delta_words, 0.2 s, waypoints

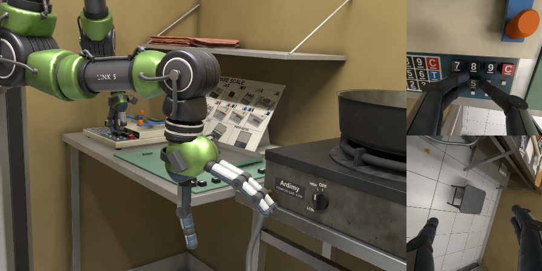R 48 273 626, 53 81 -25, 73 -59 -35, 126, tips 0 -75 146, 12 74 147, -12 74 147. L -319 363 1670, -5 100 7, 61 9 -79, 16, tips 0 16 145, 12 -17 146, -12 -17 147. Base. Camera 423, 1 21 98, 100 -5 0

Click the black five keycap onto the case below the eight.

R right 0 tipaway 0t500500500i500500500m500500500 L right 0 tipaway 0 close 15t500498499i500502499m500502499 B500500500
